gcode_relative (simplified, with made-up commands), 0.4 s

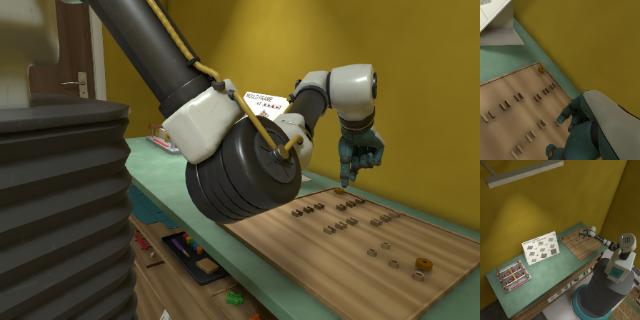R 487 -405 915, 0 0 -100, 100 -9 0, 22, tips 15 21 124, 15 72 125, 7 43 74, -10 40 66, -22 40 59. Base. Camera -197 -533 1126, 83 49 -27, 52 -85 5

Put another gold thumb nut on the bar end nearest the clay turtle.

M100 (base) -6.8 -10.5 -0.5
